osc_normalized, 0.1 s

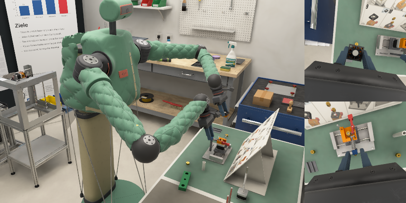R 665 71 102, 35 0 -94, 0 -100 0, 30. L 668 304 151, 43 -4 -90, -9 -100 0, 41. Base. Camera 1040 -1224 900, -46 79 -41, 86 51 1

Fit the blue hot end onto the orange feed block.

[-0.004, -0.018, 0.048, -0.031, 0.006, 0.083, 0.45, 0.000, 0.000, 0.000, 0.000, 0.000, 0.000, 0.36, 0.000, 0.000, 0.000]
